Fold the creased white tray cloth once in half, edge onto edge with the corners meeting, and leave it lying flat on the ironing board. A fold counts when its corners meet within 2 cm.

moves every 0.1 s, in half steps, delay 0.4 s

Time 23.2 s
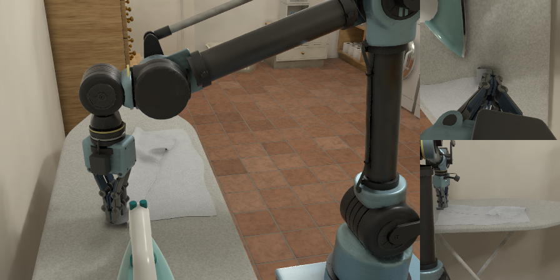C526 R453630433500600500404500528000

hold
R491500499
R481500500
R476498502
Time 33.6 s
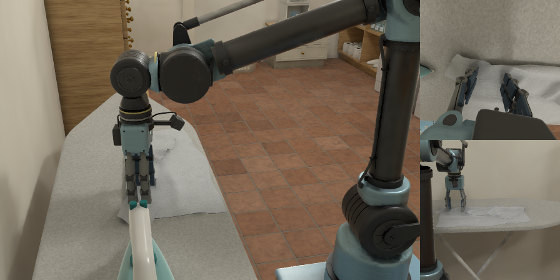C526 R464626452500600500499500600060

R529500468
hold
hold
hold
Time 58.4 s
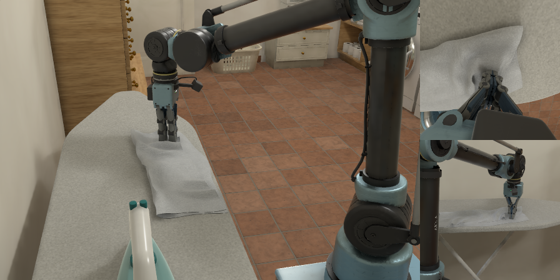C526 R472631523500600500515500599000

R501500529502468501500
R501500529500468500500
R498500529500466500500
R497500528502468501500
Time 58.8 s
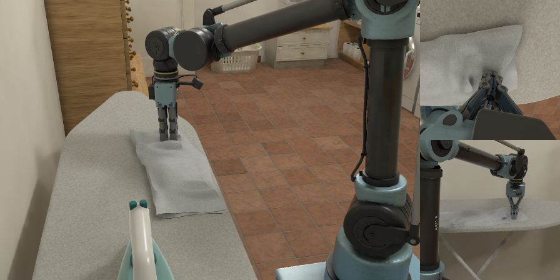C526 R473631527500600500499500600000

R496500521503474499500
R496500514503482499500
R498500508500490500500
hold
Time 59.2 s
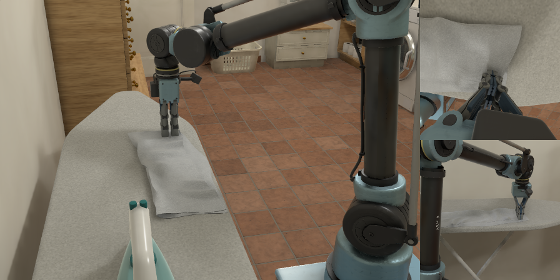C526 R473631534500600499476501597000

hold
hold
R499498497
R499496497
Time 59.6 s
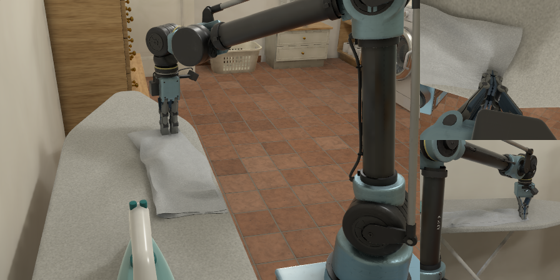C526 R472631536500600499467501595000

R501490498
R501480498
R499470497
R500456496502500501525
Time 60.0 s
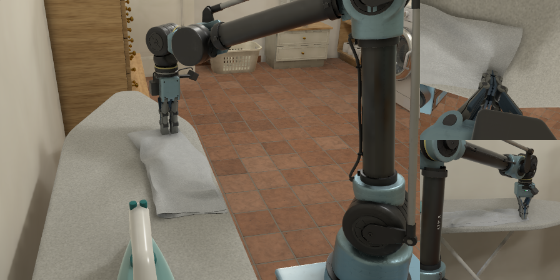C526 R472631536500600499467501595000

R507432485502502501500
R514410473500506500540
R521408461500508500527
R525416455500506500528
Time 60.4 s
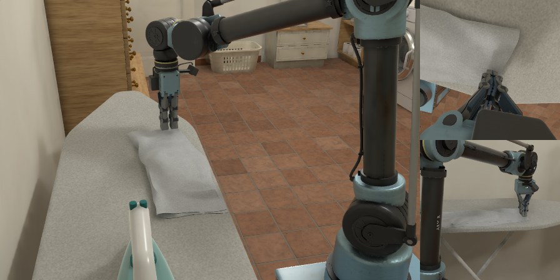C526 R472625536500600500467500595001

R529424445500506500500
R532428435500506500530
R538434427500506500500
R540438419500506500531
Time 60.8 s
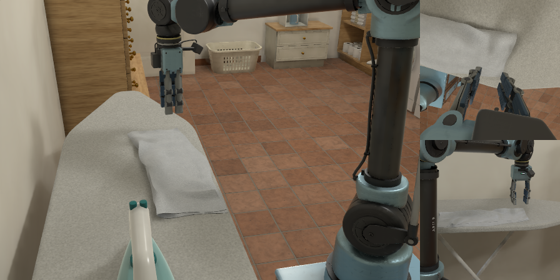C526 R477604527500600500472500596065

R543446409500506500500
R545452403498506499523
R540466415498506499500
R531478434
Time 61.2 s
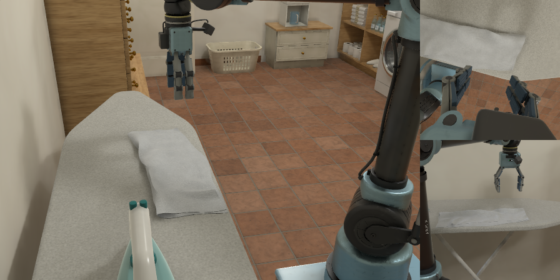C526 R484592514500600500476499597098

R517490461498502499500
hold
hold
R501498498
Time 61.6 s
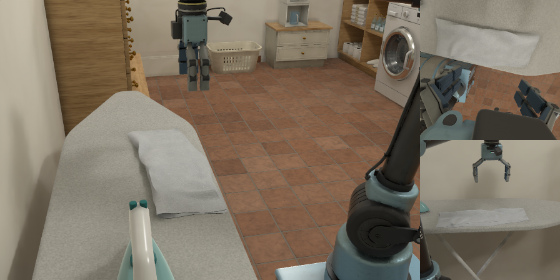C526 R493584497500600501480499598120

hold
hold
hold
hold
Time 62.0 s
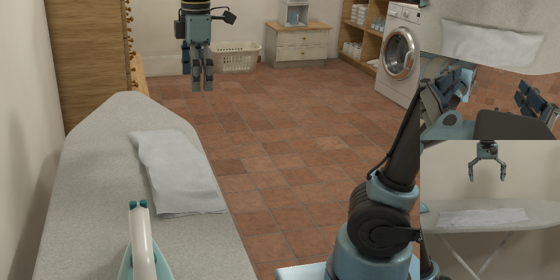C526 R494584495500600500481500598120

hold
hold
hold
hold
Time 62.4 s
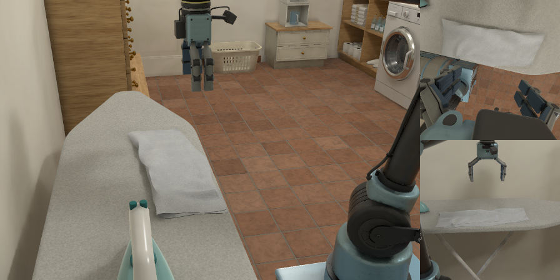C526 R494584495500600500481500598120

hold
hold
hold
hold
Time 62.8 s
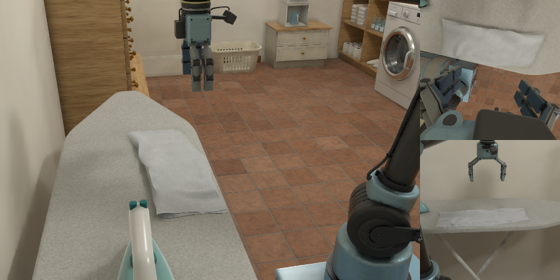C526 R494584495500600500481500598120

hold
hold
hold
hold
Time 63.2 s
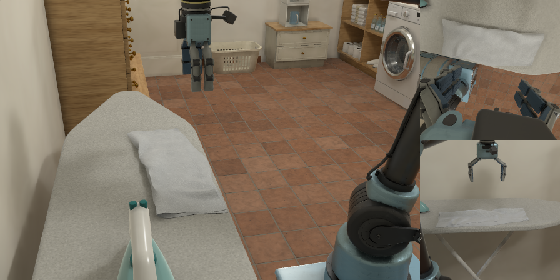C526 R494584495500600500481500598120

hold
hold
hold
hold
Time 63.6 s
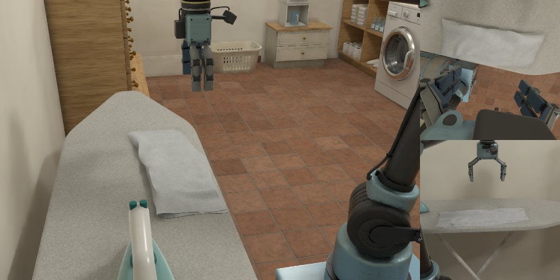C526 R494584495500600500481500598120

done
